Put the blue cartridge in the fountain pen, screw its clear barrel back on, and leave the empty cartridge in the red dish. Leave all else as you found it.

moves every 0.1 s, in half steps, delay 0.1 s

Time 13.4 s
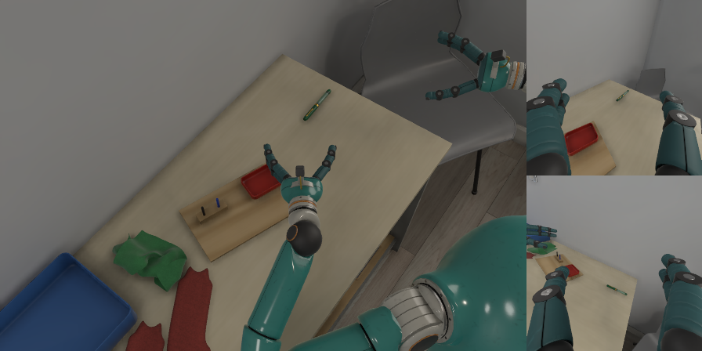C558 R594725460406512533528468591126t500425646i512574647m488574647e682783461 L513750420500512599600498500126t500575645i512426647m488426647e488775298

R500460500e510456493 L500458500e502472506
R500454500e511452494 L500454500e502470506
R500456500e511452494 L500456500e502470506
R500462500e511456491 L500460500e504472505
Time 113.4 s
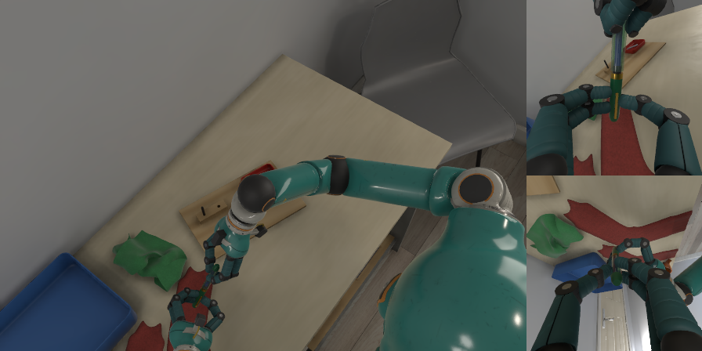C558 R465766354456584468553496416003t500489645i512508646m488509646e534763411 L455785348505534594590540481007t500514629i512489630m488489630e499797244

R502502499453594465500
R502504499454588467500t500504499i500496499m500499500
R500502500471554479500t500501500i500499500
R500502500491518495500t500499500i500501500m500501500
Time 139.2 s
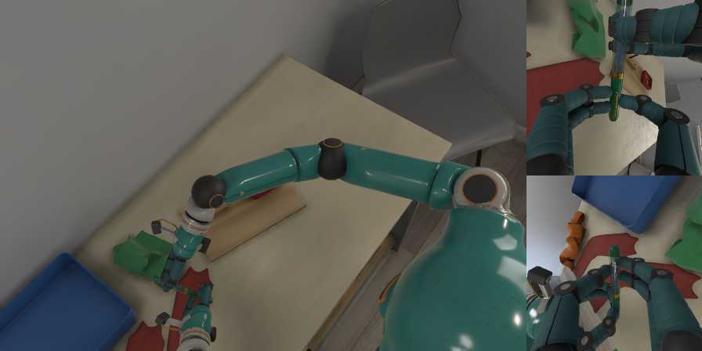C558 R439775351456571446494558581007t500489644i512513647m488513646e531751414 L455784347491558581544429555007t500514629i512489630m488489630e490788243

Rt500521490i500479490
hold
hold
Rt500511495i500489495m500490496
Rt500500499i500500501m500499500
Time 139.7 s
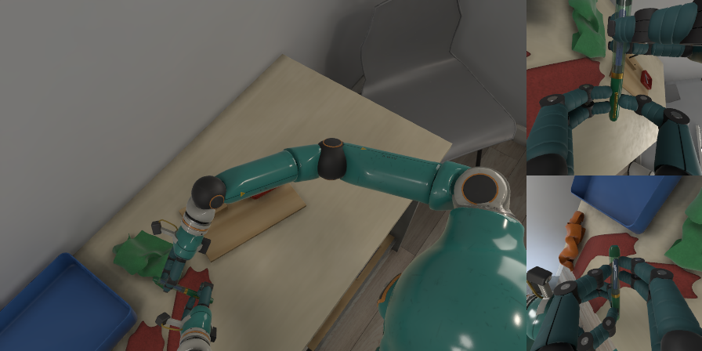C558 R439775351456571446494558581007t500488644i512513647m488513646e531751414 L455785347491558581544429555007t500514629i512489630m488489630e490788243

Rt500499500i500501500m500501500
Rt500498500i500502500m500503500
Rt500497500i500503499m500503499
Rt500493500i500507499m500506499
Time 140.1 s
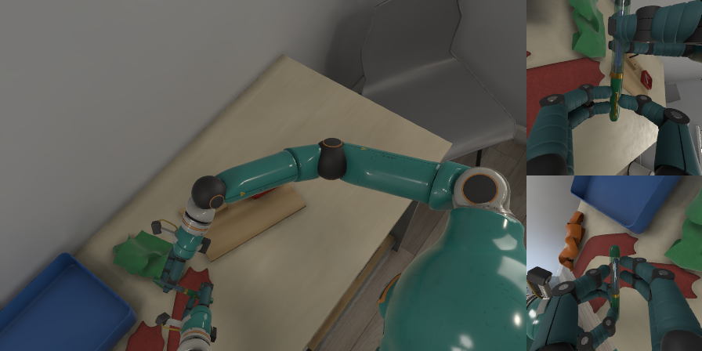C558 R439775351456571446494558581013t500486644i512516648m488515647e531751414 L455785347491558581544429555007t500514629i512489630m488489630e490788243

Rt500492501m500505500
R500500500t500495501i500504499
Ri500501500
hold
R501496502
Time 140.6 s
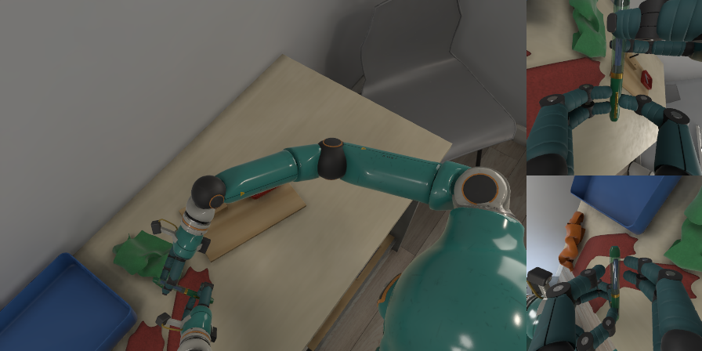C558 R439775352456572446494558581025t500478645i512521647m488520647e531751414 L455785347491558581544429555007t500514629i512489630m488489630e490788242

R506490505
R515480516 L501500502497500500500
R525470529 L504502502492500499500
R537464542t500491500i500508500m500509500 L508502504485500497500
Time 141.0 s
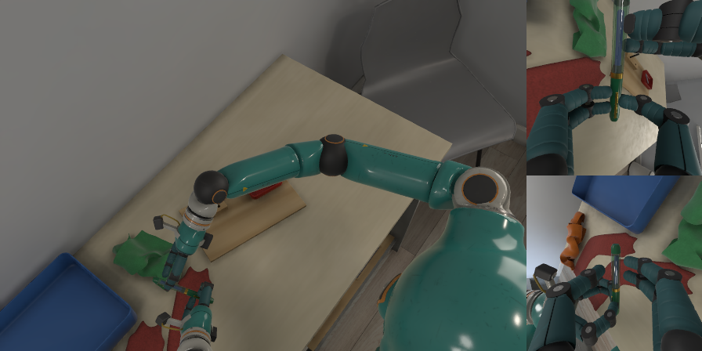C558 R441772354455571446494558581025t500478645i512521647m488520647e532750416 L455785347491559580544430556007t500514629i512489630m488489630e490788243

R549462553t500483500i500516500m500517500 L515504506477502493500
R559466560t500479500i500520500m500521500 L522506509470504493500
R567470564502502499500 L526506510467504493500
R571482566504506499500 L531508511465502494500
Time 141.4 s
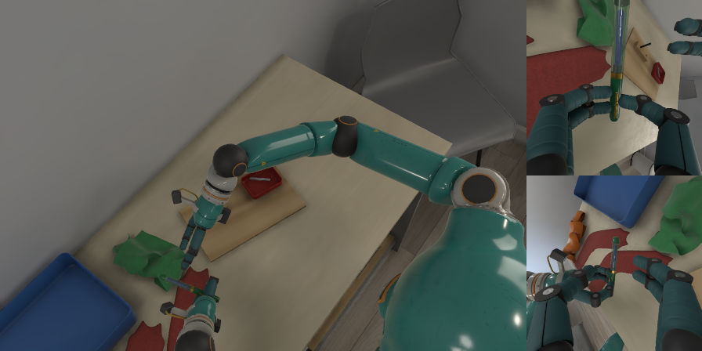C558 R452765366455572446494557582059t500461645i512537647m488537647e539748428 L459786349496573568542440568007t500514629i512489630m488489630e484782247

R574494564506510498500 L534508512465502494500
R577506564508514497500 L541512514464502495500
R577510567509516498500e577506554 L547518515464500495500
R575512568509516498500 L555526516465500497500
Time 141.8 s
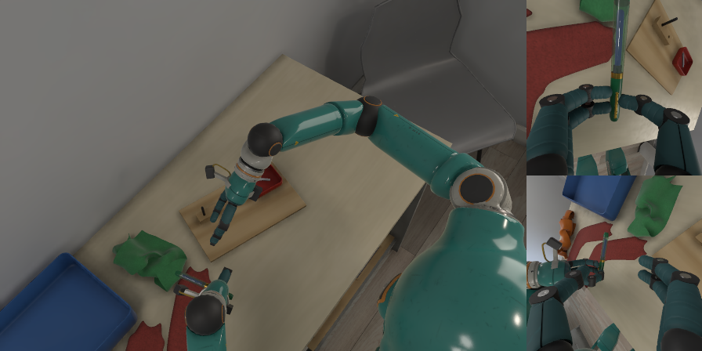C558 R468764380451574454502553585069t500456645i512542647m488543647e554748442 L467789351500588547541457581007t500514629i512489630m488489630e476775257

R576512565509516498500 L561536516466502498500e478470557
R576512565510518497500 L566546517466502498500e475456552
R574512564510518497500 L565556513466500501500e479452554
R573512562509516498500 L559562510467500503500e485460559
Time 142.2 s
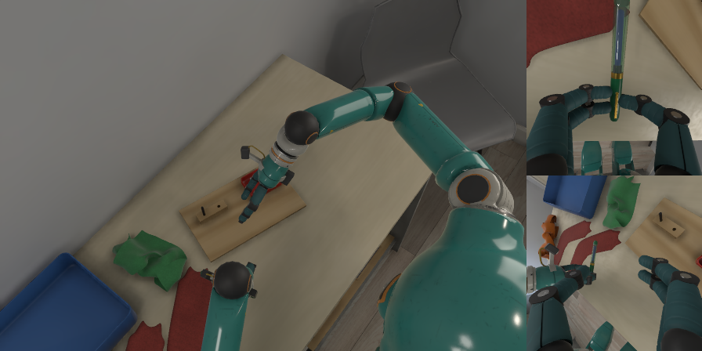C558 R484766395446578467514547587069t500456645i512542647m488543647e572747452 L480798354501597523540479589007t500514629i512489630m488490630e471769270

R573514562509516498500 L547564509470500503500e495478559
R563512552509514498500 L534558504475498504500e499486548
R544506537507510500500 L520542503484498502500e499490531
R523504520 L508526501493500500500e501498514
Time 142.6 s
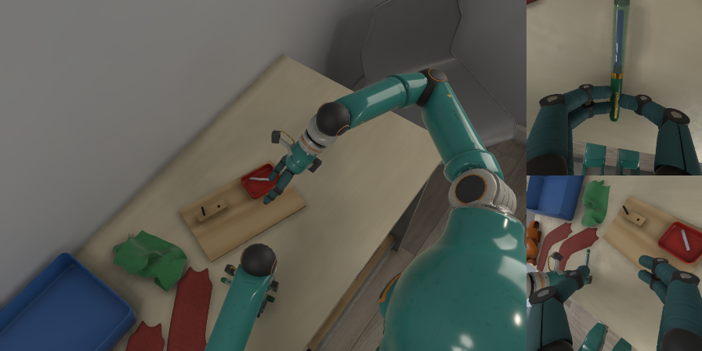C558 R499769408444580478524541588069t500456645i512542647m488543647e591743458 L489811355498600502540499592007t500514629i512489630m488490630e469763282

R509502508
R501500502
hold
hold
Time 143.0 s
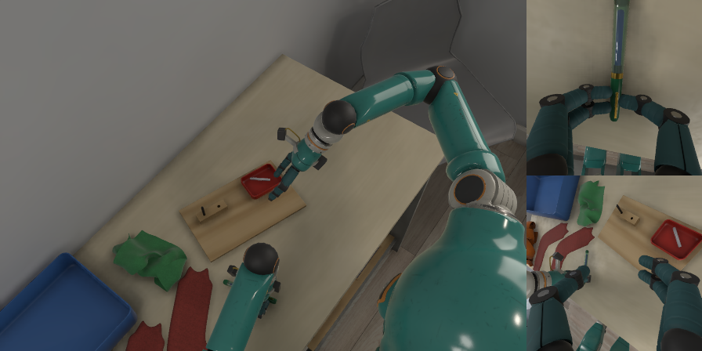C558 R501769409444580479525541588069t500456645i512542647m488543647e596741458 L490813355498600500540500592007t500514629i512489630m488490630e469763284

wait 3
L500504500m500510494
L500508500
L498514501
L498516501
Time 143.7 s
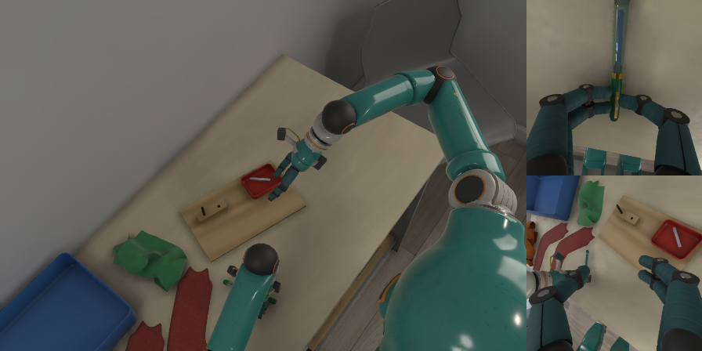C558 R500769409444580479525540588069t500456645i512542647m488543647e596741458 L490814355498600500540500592007t500514629i512489630m488489630e469763284

L500514500
L500510500t500491494i500507496m500508495
Lt500497498i500503499m500503499
Lt500501500i500499500m500499500
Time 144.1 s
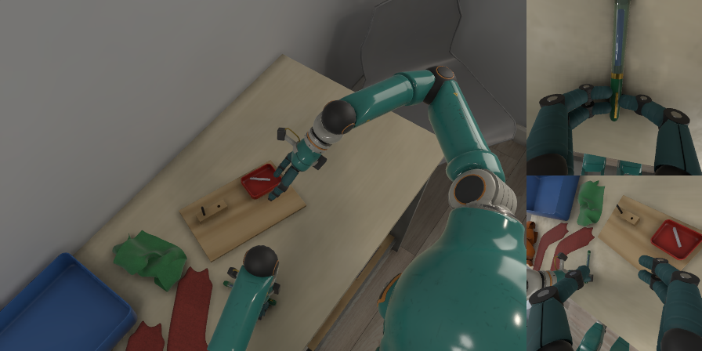C558 R500769409444580479525540588069t500456645i512542647m488543647e596741458 L490817355498600501540500592007t500514629i512489630m488489630e470764283

Lt500502500i500498500m500498500
Lt500503500i500496500m500497500
Lt500504500i500495500m500496500
Lt500510501i500490500m500490500
